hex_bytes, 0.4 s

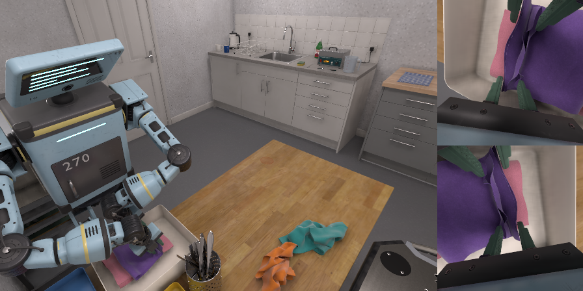R -284 846 579, 16 94 31, 68 -33 65, 32. L -367 844 660, 27 94 21, -64 34 -69, 32. Base. Camera 1651, -2 54 84, 100 4 0

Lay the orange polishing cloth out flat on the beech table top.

7FF814806800800800B668087F180D800800800B66800800800
